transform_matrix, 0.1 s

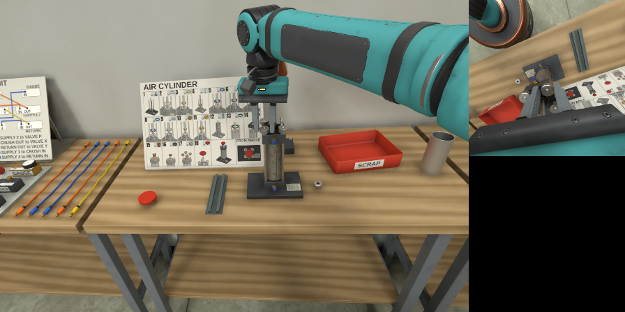R 562 166 221, 0 0 -100, 38 92 0, 28. Base. Camera -18 317 539, 83 -10 -56, -17 -98 -9
matrix: -0.923 0.384 0.000 0.562 0.384 0.923 -0.001 0.166 -0.001 -0.001 -1.000 0.221; gripper: 0.028
base: 0.000 0.000 0.000

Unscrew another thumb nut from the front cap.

matrix: -0.730 0.683 -0.001 0.563 0.683 0.730 -0.001 0.166 0.000 -0.002 -1.000 0.221
